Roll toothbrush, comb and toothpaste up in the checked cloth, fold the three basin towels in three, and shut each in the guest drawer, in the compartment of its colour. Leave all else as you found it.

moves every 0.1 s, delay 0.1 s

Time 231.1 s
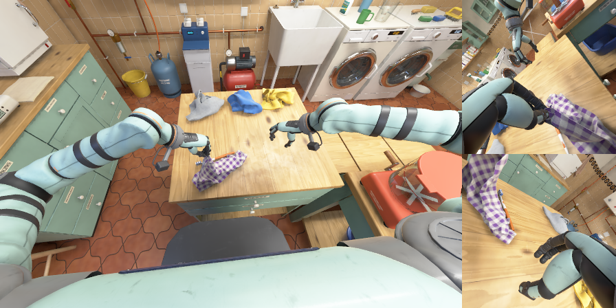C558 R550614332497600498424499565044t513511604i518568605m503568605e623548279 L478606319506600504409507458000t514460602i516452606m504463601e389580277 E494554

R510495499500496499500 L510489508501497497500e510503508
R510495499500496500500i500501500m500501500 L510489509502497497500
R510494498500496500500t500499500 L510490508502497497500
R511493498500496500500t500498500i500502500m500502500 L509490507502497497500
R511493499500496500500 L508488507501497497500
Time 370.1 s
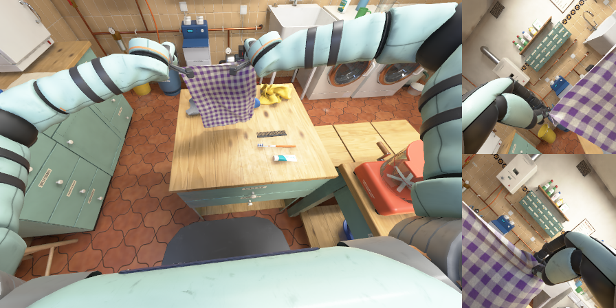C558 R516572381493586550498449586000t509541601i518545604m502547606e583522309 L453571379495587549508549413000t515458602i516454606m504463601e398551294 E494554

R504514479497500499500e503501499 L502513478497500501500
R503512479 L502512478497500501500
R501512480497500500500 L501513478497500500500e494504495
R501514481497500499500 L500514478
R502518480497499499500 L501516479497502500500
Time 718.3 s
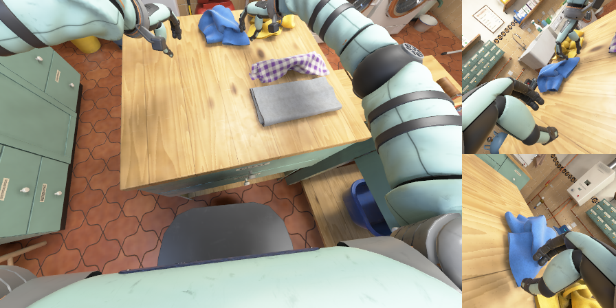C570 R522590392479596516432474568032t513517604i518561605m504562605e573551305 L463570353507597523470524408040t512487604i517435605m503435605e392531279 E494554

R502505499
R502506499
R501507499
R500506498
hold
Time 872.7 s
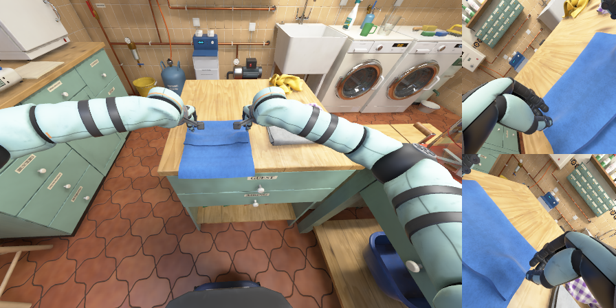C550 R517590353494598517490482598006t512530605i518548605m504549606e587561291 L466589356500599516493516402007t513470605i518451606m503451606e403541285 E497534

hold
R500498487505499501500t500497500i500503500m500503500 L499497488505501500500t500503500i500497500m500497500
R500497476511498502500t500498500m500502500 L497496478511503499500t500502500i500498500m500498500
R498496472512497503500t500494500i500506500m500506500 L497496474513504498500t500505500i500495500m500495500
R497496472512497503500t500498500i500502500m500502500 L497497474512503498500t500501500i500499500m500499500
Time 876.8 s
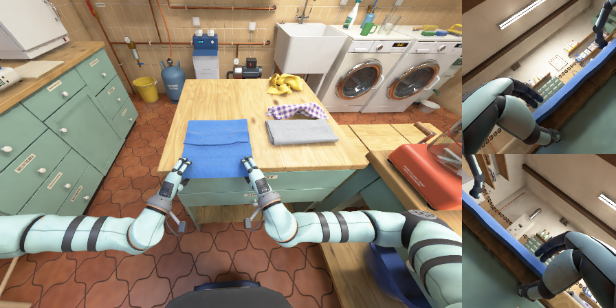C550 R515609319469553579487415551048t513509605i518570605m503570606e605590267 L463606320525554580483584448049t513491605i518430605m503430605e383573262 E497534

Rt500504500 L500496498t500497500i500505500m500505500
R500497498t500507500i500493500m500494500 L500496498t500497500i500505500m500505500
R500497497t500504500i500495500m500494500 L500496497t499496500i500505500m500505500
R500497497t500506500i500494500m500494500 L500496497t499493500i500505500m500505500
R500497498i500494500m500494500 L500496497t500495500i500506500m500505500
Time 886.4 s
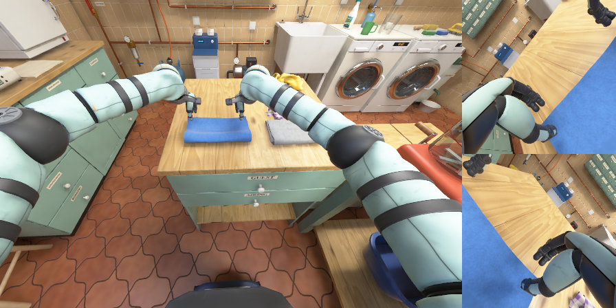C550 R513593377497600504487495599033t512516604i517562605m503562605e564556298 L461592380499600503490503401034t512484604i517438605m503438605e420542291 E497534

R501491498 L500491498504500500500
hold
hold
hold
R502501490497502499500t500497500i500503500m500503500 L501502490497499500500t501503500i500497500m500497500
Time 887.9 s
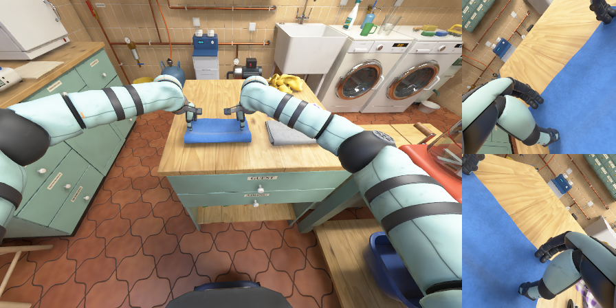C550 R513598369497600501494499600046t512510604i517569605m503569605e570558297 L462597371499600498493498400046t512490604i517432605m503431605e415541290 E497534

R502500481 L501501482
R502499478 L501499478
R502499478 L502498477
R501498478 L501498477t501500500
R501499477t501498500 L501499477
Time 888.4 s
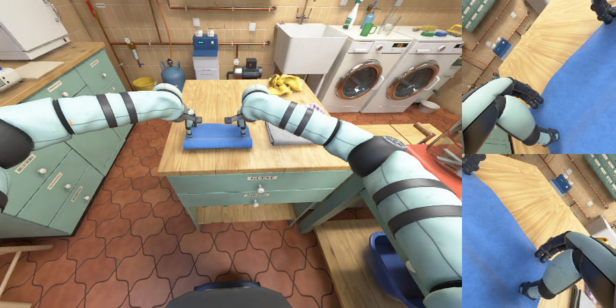C550 R513599360497600501494499600045t512511604i517569605m503569605e577560295 L462599362499600499493499400046t512490604i517431605m503431605e409540288 E497534

R501499477 L501499477
R502498478499501500500 L501499477
R502499477 L501498477
R503499477 L500498478e494494496
R502499478e509497498 L500499478t500501500
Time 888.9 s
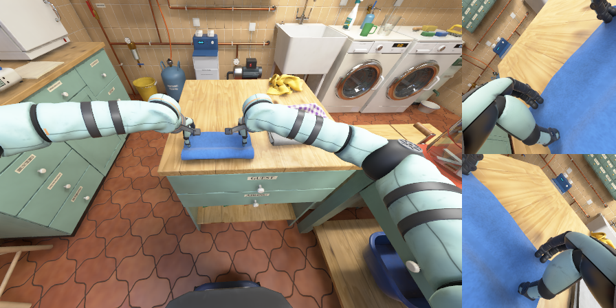C550 R514599348497600501495499600046t513510604i517569605m503569605e583561293 L462599350499600499493499400045t513490604i517431605m503431605e403538284 E497534

R501498478 L501499477
R500498478t500498500 L501499476
R500499478 L500499477
R501499478 L501499478t499501500
R502499480 L501498480
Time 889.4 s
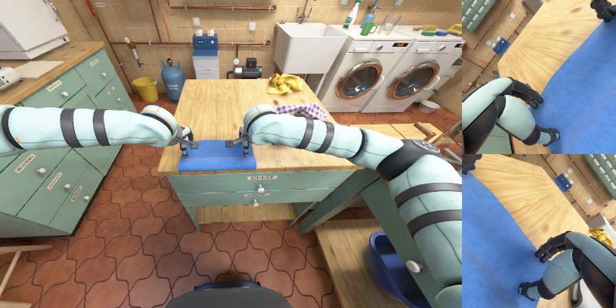C550 R514599336497600501495499600046t513510604i517569605m503569605e588559292 L462599338499600499493499400046t513490604i517431605m503431605e398535281 E497534

R501499487t499498500 L502492487
R501499495 L501486496t499500500
R505499499 L497482501502502500500t500499500i500501500
R510499500 L493481504504505500500t501494500i500504500m500502500
R512498500 L491481506504506500500t501488499i500507499m500504499
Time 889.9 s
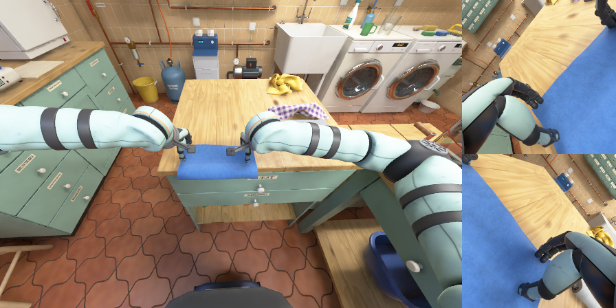C550 R515599330497600500495500600047t513509604i517569605m503569605e590559290 L462594333499600500492500400046t512490604i517432605m503431605e396532278 E497534

R513498499t499500501 L490481507504506500500t500499500i500501500m500501500
R514498499 L490481507504506499500t500496500i500503500m500503500
R512498500 L491482506504505499500t500504501i500498501m500501501
R507498500t500504500i500498500m500499500 L495488503503503500500t500503500i500499500
Rt500509499i500494500m500497500
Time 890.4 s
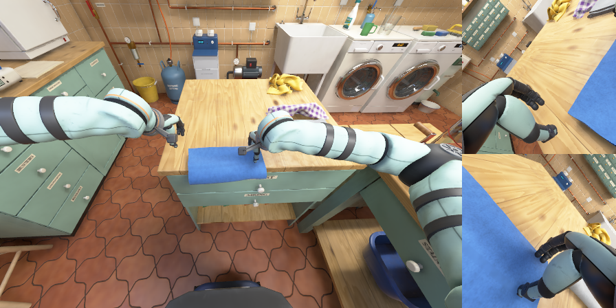C550 R522599330497600500495500600048t513508605i517569605m503569605e596558288 L457584337500600508481508402036t513484604i517436605m503434605e390530273 E497534

R501499499t501515498i500491500m500495500
Rt501515497i500491499m500495499
Rt501510498i500493499m500495499 L500499499
Rt500504500m500495500
Rt499499500i500498500
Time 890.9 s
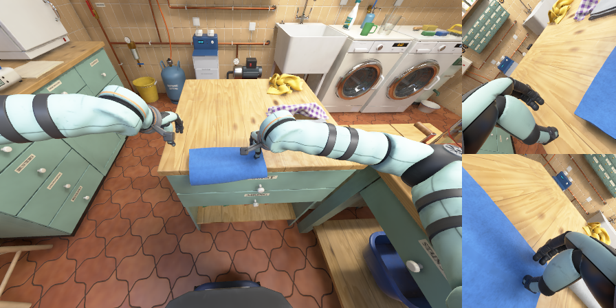C550 R523599330497600500495500600026t514522603i517559604m503563604e597558287 L456583338500600509480509402040t513487604i517434605m503435606e389530272 E497534

Rt499498501i500500501
Rm500498500
Rt500498501
Rt500499500
Ri500499500m500499500
hold
R504499499
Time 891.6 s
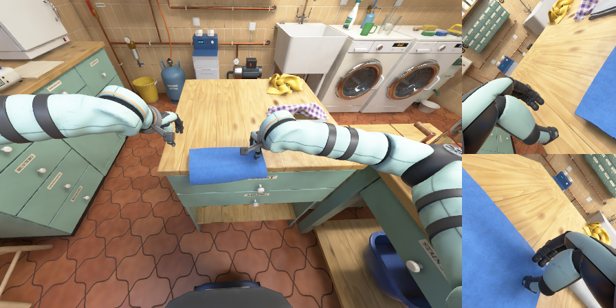C550 R523599330497600500495500600025t513520604i517558605m503559605e597558287 L456583338500600509480509402040t513487604i517434605m503435606e389530272 E497534

R514499500500500499500i500501500
R522499501501501498500
R525500501501501498500t499499500
R526499502500501498500
R527498502500501497500
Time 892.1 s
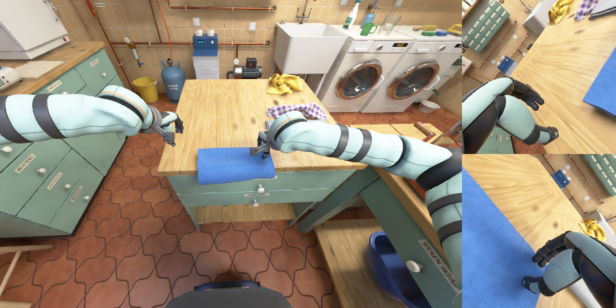C550 R531599331499600501496499600026t513520604i517558605m503559605e602557284 L456583338500600509480509402040t513487604i517434605m503435606e389530272 E497534

R527499501500501497500
R526500501500501498500
R526500502500502498500
R526499502501502497500
R526499500501501497500
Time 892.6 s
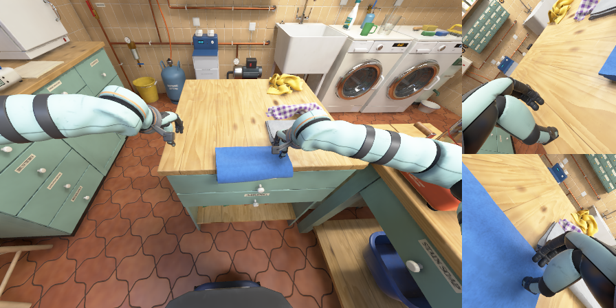C550 R546599332503600501498499600026t513519604i517558605m503559605e611555277 L456583338500600509480509402040t513487604i517434605m503435606e389530272 E497534

R526498500500501498500
R527498500500501498500
R527499500500501497500
R527498501
R528498502500501498500
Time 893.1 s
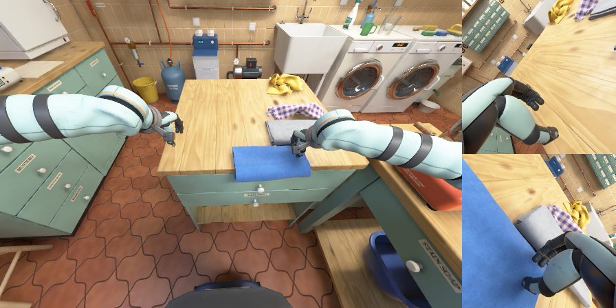C550 R561599333508600501500499600026t513519604i517558605m503559605e618551269 L456583338500600509480509402040t513487604i517434605m503435606e389530272 E497534

R528499502500502498500
R528499502500502498500
R528499502501501498500
R526499501501501498500
R525498501500501498500
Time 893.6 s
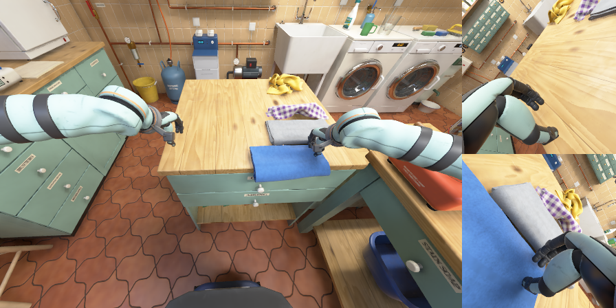C550 R576599334511599501502499600027t513519604i517558605m503559605e624547260 L456583338500600509480509402040t513487604i517434605m503435606e389530272 E497534

R527498501500501498500
R528498501500501498500
R529499501500501497500
R524497501
R512493500500501499500
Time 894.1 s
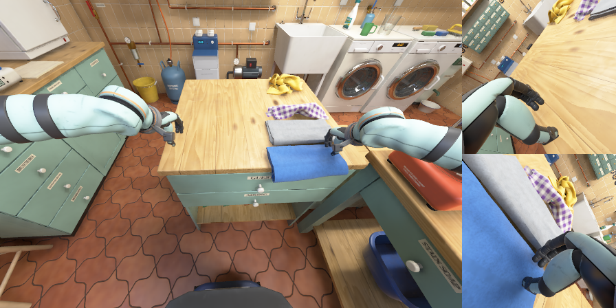C550 R592599335515599501504499600027t513519604i517558605m503559605e627544254 L456583338500600509480509402040t513487604i517434605m503435606e389530273 E497534

R503490499
R499489499
R494488501
R484485506501498502500t500497501i501504501m500503501
R476482510502497503500t500493501i501508501m500508501
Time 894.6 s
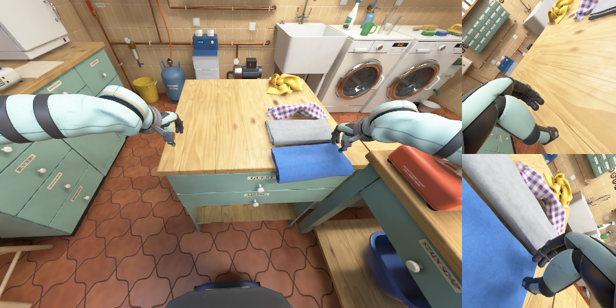C550 R594594335516599501505499600027t512519604i517558605m503559605e627542253 L456583338500600509480509402040t513487604i517434605m503435606e389530273 E497534

R473479512502497503500t500492500i500510500m500509500
R473479513502497504500t500497500i500503500m500503500
R474479515502497503500t500497500i500503500m500503500
R475480516502497503500e486501522
R476481515502497504500i500502500m500502500
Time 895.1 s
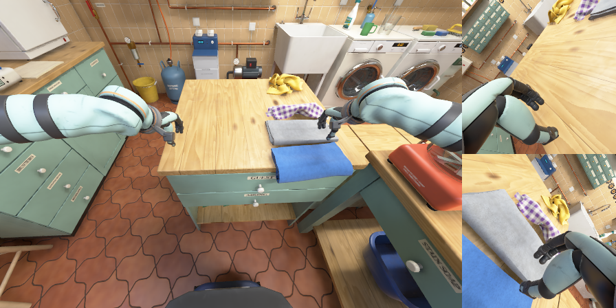C550 R580584343510599504499496600041t512512604i518566606m503566605e622544262 L456583338500600509480509402040t513487604i517434605m503435606e389530272 E497534

R476481513502497503500
R475481512502497503500
R479483509502498503500
R489490504
hold
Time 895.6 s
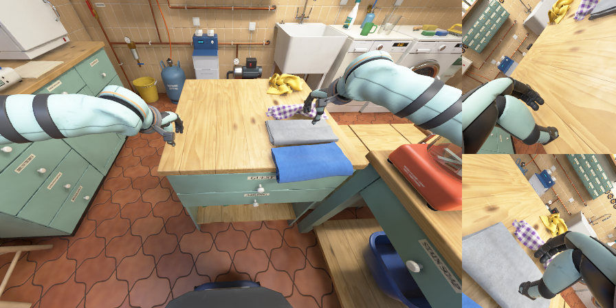C550 R568575351504600508494493600044t512511605i518568606m503568606e616543272 L456583338500600509480509402040t513487604i517434605m503435606e389530272 E497534

hold
R493506489501500501500t500502500i500498500m500498500
R485513481501500502500t500506500i500495500m500495500
R482514478i500495500m500495500
R481514478500500502500i500494500m500494500
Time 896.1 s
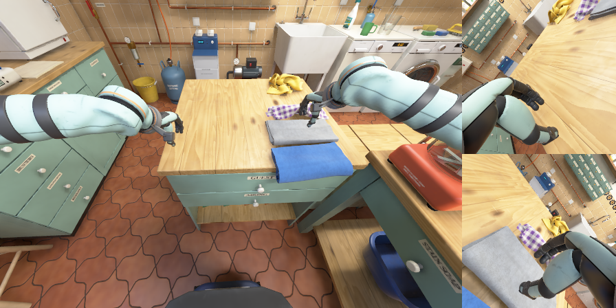C550 R564578347502600509495491599041t512513605i518566606m503566606e616544271 L456583338500600509480509402040t513487604i517434605m503435606e389530272 E497534

R480514479500500502500t500504500i500494500m500494500
R479514479501501502500t500507500i500493500m500494500
R480514478501501502500t500509500i500493500m500494500
R480514477500500502500t500506500i500493500m500494500
R479513478500500502500t500505500i500493500m500494500
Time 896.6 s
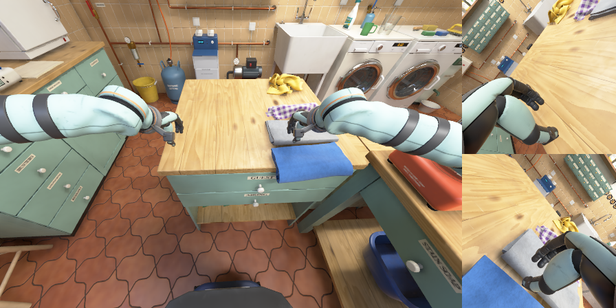C550 R552587336499599511496489599023t512521605i518557606m503557606e617548271 L456583338500600509480509402040t513487604i517434605m503435606e389530272 E497534

R480513481500500502500t500505500i500494500m500494500
R487512488t500505500m500495500
R496511495t500501499i500497499m500499499
R500510499t501506498i500495498m500497499
R500509499t500502500i500500499m500499500
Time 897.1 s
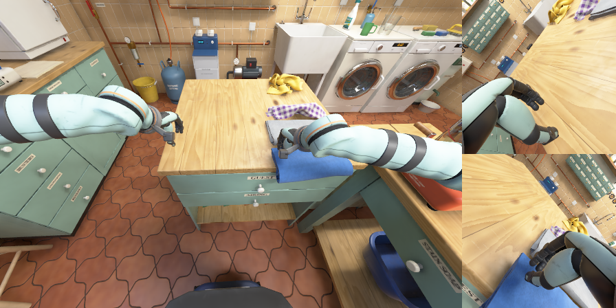C550 R544594329496599511496489599008t513528605i518549606m503550606e615553273 L456583338500600509480509402040t513487604i517434605m503435606e389530272 E497534

R500506499i500501500
R500504499
R499503499
R499503500
R500502503
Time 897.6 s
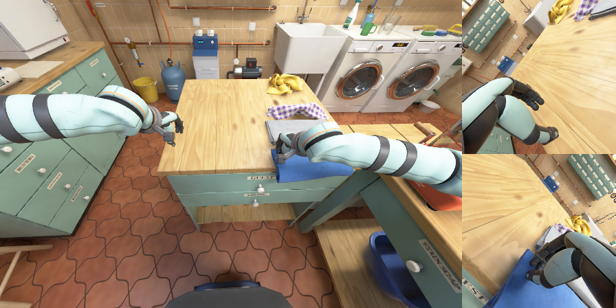C550 R544599329496599511496489599005t513530605i518548605m503549606e615555273 L456583338500600509480509402040t513487604i517434605m503435606e389530272 E497534

R500500505
R500499506
R500499506
R500499506
R500498506
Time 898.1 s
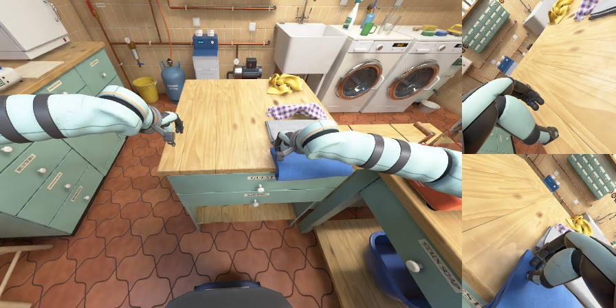C550 R544599332496599510496489599005t513530605i518548605m503548605e614556274 L456583338500600509480509402040t513487604i517434605m503435606e389530273 E497534

R499495504
R499491501m500501500
R500489500
R501488500t500497500i500503501m500503500 L502497500500501500500
R502484506499499500500m500503500 L513494508499503500500
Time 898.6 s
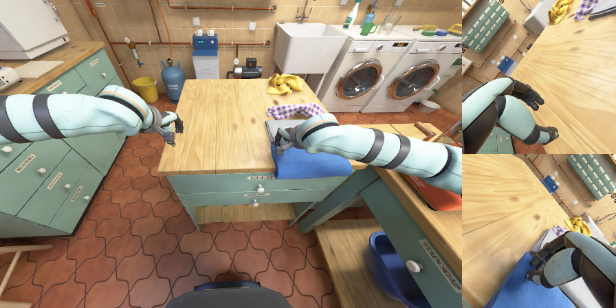C550 R544596334496599511496489599006t513530605i518548605m503549605e613555274 L456583338500600509480509402040t513487604i517434605m503435606e389530272 E497534

R504480514498498500500i500503500m500502500 L524491517498506500500
R506478517498498500500t500495500i500505500m500505500 L528488520498507501500
R507477517498498500500t500498500i500502500m500502500 L527487518498507501500e527496519
R507477516498498499500t500493500i500507500m500506500 L527486518498507501500e528496518
R506477516498498499500t500498500i500501500m500501500 L528487518498507500500e529500518
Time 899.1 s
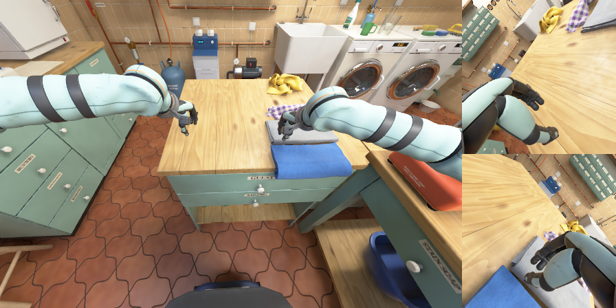C550 R547587341496600507493493600016t512525605i518554606m503554605e612550276 L468579346500600505470504405040t513487604i517434605m503435606e400529280 E497534

R506478517497498500500t500493500i500506500m500506500 L528489518498507500500
R506478517497498500500t500499500i500501500m500501500 L528490519498507501500
R506477516498497499500t500494500i500507500m500507500 L528489518499508501500
R505479514t500493500i500508500m500508500 L525489516499507500500
R502486507499499500500 L515492509
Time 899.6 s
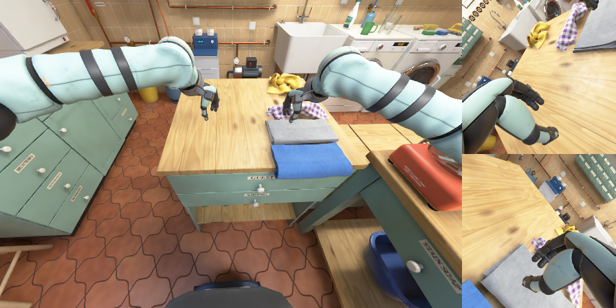C550 R551574350497600501488499599025t512520605i518558606m503558605e608544279 L484573357498600500456499410040t513487604i517434605m503435606e417528289 E497534

R500494501 L504497502500501500500
hold
hold
hold
R500499499
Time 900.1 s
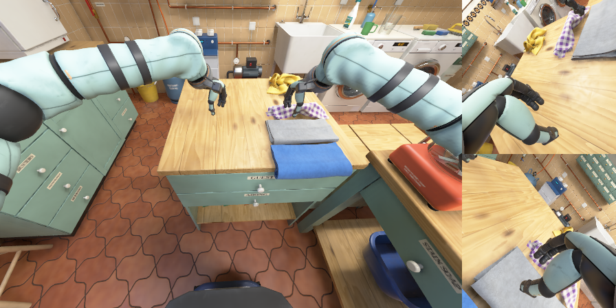C550 R552571353497600500487500599039t512514605i518566606m503566605e606543281 L489572360498600499453498412040t513487604i517434605m503435606e422529291 E497534

hold
R500499500 L498499499
hold
hold
hold
B502500500
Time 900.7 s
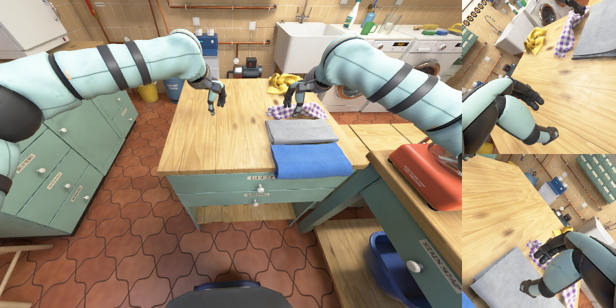C550 R552572353497600500488500599039t512514605i518566606m503566605e606544281 L488572360498600499453498412040t513487604i517434605m503435606e422529290 E497534

B510500500
B522501500
B532501500
B540501500
B547501500
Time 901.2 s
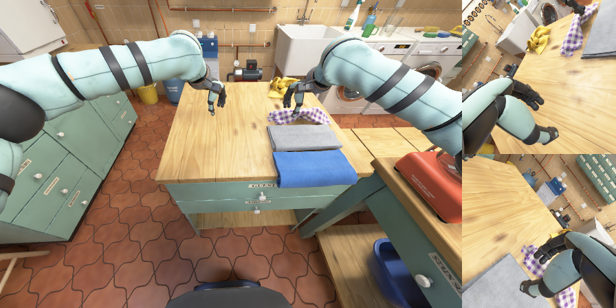C550 R552572354497600500488500599039t512514605i518566606m503566605e606544280 L488572361498600499453498412040t513487604i517434605m503435606e422530290 E497534

B551501499
B552501499
B551501500
B548501500
B542501500
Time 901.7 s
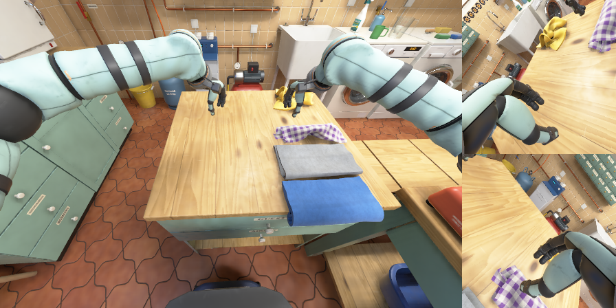C550 R552572353497600500488500599039t512514605i518566606m503566605e606543278 L488572360498600499453498412040t513487604i517434605m503435606e422529287 E497534

B533501500
B523500500
L500495495501500500500 B511500500
hold
hold
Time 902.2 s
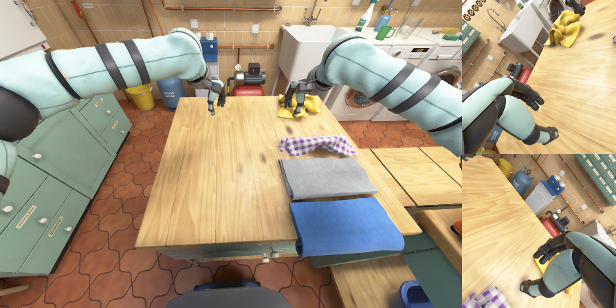C551 R552572352497600500488500599039t512514605i518566606m503566605e607543279 L488572359498600499453498412040t513487604i517434605m503435606e421528289 E497534

hold
hold
hold
hold
L499498497
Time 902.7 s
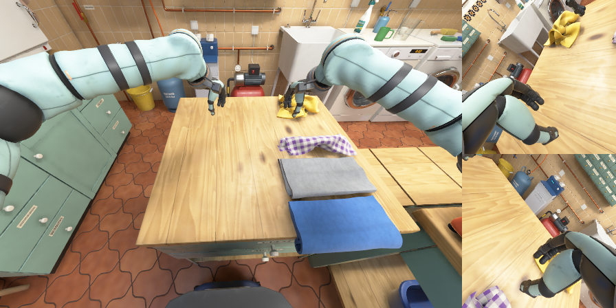C550 R552572353497600500488500599039t512514605i518566606m503566605e606544280 L488572360498600499453498412040t513487604i517434605m503435606e422529290 E497534

hold
R499498498
hold
Re499493501
Re500480498
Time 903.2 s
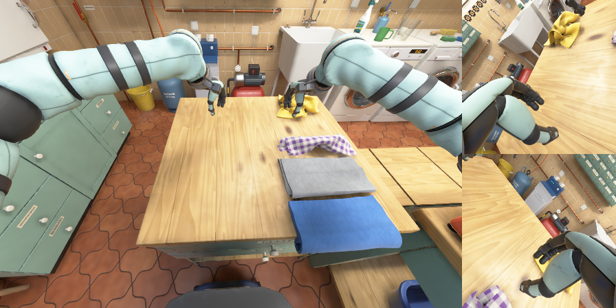C550 R552572353497600500488500599039t512514605i518566606m503566605e606543281 L488572360498600499453498412040t513487604i517434605m503435606e422529290 E497534

Re499473497
Re497471497
Re495473498
Re494473498
Re492475498 Le503504502
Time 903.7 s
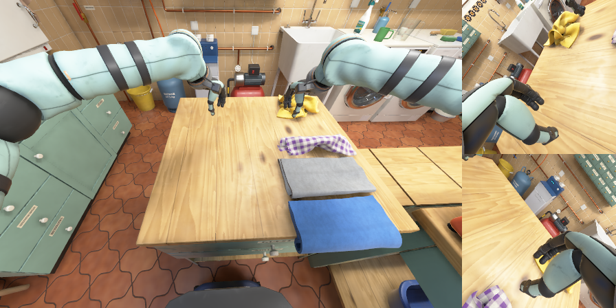C550 R552572353497600500488500599039t512514605i518566606m503566605e606529278 L488572360498600499453498412040t513487604i517434605m503435606e422529291 E497534

Re490475498
Re488474498
Re487477499
Re487480500
hold
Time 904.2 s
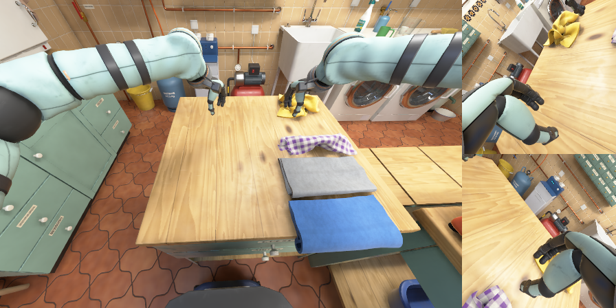C550 R552571353497600500487499599039t512514605i518566606m503566605e602515276 L488572360498600499453498412040t513487604i517434605m503435606e422530291 E497534

hold
hold
hold
R501499500501500500500i500499500m500499500 L500498499501501500500
R509501505507502501500 L502499499502505498500
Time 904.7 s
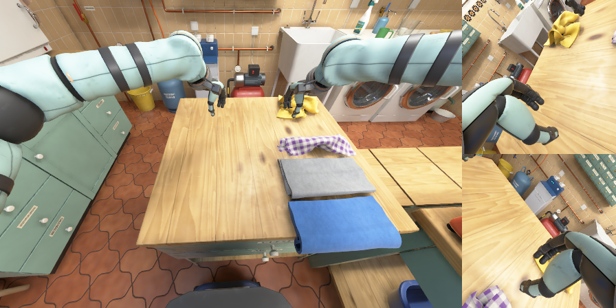C550 R552572353497600500488499599039t512514605i518566606m503566605e600512276 L488572360498600499453498412040t513487604i517434605m503435606e422530291 E497534

R517504510512504502500 L504500499504509497500
R521507512515504502500 L506500500505510497500
R522509512515505501500t500501500 L506501500505511496500
R521509512515505502500 L506501499505511496500
R519508512515504502500i500499500m500499500 L505501499505511496500
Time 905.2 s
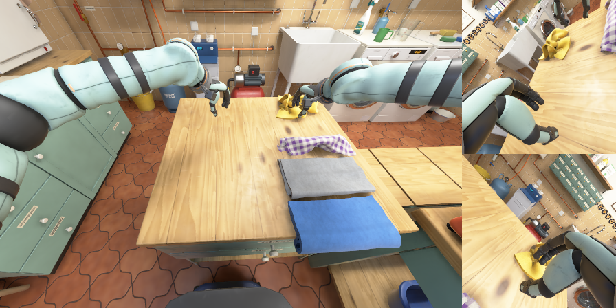C550 R562577361495597524496476597039t512514605i518565606m503565605e606516273 L492573361504600507438508422040t513487604i517434605m503435606e419534291 E497534

R516511510515503501500 L505501499505511496500
R512515508515503501500 L506502500504510495500
R511516507514503501500 L506503500504509495500
R512516507514503500500t500501500e504526504 L506503501504509495500
R511516508514503500500 L506503501504510495500
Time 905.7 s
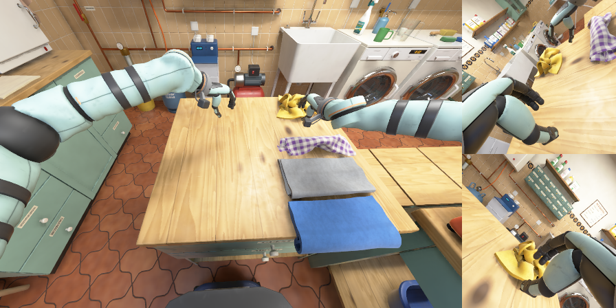C550 R570586367496587549502451587037t512514605i518564606m503564605e612529272 L496575363514598514426520436040t513487604i517434605m503435606e418541291 E497534

R509515507514503501500 L505502501504509496500
R505509504 L502501500502505497500
R501502501503500500500
hold
R499497498
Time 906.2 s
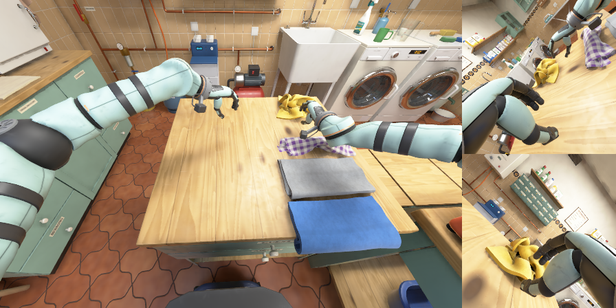C550 R573592370497579562505438579036t512515605i518564606m503564605e614539273 L499576364521597515421526445040t513487604i517434605m503435606e418547291 E497534

R500498500t500501500i500498500
R502505509502500500500m500499500
R505512517504499500500t500502500i500498500m500498500
R507515519505498500500t500505499i500497499
R508514518505498500500t500501500i500499500
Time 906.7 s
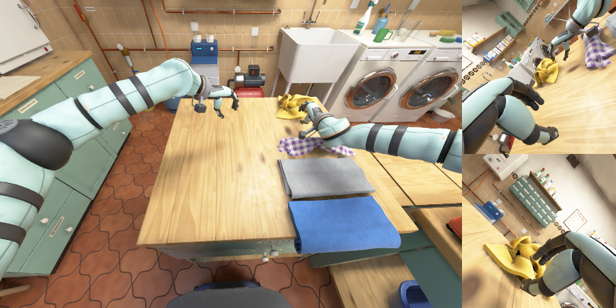C550 R575596376496576565504435576034t513516605i518562606m503563605e613543275 L499576364521597515421526445040t513487604i517434605m503435606e418547292 E497534

R505509513503498500500e491514510
R501504509
R498502508
R497502507
R498502506
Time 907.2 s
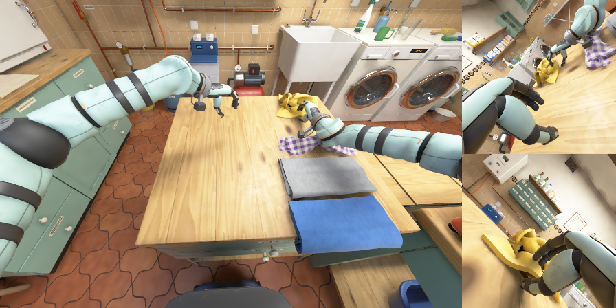C550 R577600383494574567502433574032t512517605i518561606m503562605e609549278 L499575363521597516421526445040t513487604i517434605m503435606e418547291 E497534

R499501507
R499499508
R498498507
R499498507t500497500
R500498507
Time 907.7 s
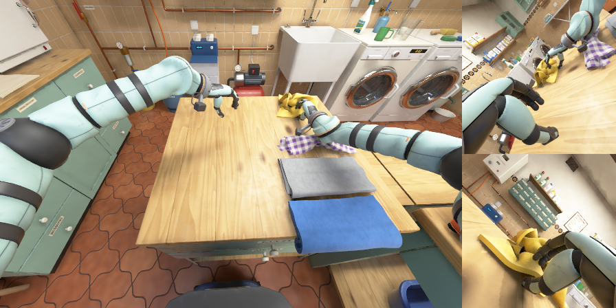C550 R577600387494574567502433574030t513519604i518561606m503562605e606551281 L499576363521597515421526445040t513487604i517434605m503435606e418547291 E497534

Rt500497500
R499498500t500497500
hold
Rt500497501
Rt500500501i500498500m500497500
Rt500505499i500495499m500498499
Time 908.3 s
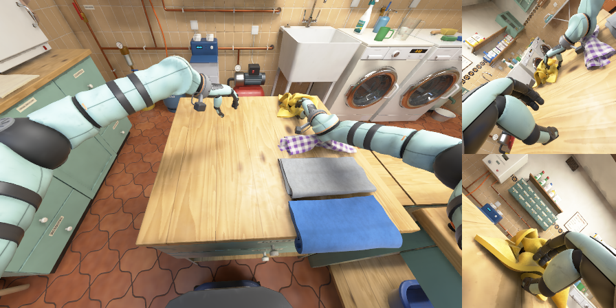C550 R577600389494574567502433574031t513518604i518561606m503562605e604551282 L499575363521597515421526445040t513487604i517434605m503435606e418547291 E497534

R499498499t501513497i500490498m500495499
Rt501517496i500488497m500494499
Rm500495499
R499497498t501510497i499493498m500495499
Rt501507498i499495499m500496499
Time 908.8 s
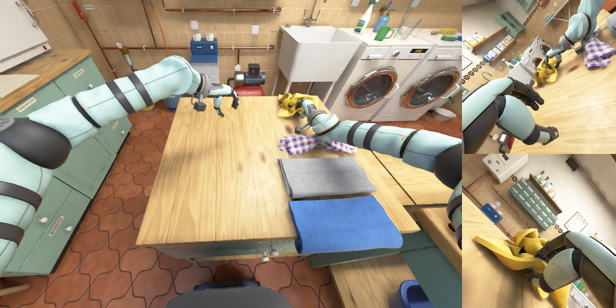C550 R577600389494574567502433574008t514532602i518550603m503556604e604551282 L499575363521597515421526445040t513487604i517434605m503435606e418547291 E497534

Rm500496499
Rt501507498i500494499
Rt501509497i500492498m500496499
R499497499
Rt501510496i500492497m500496499
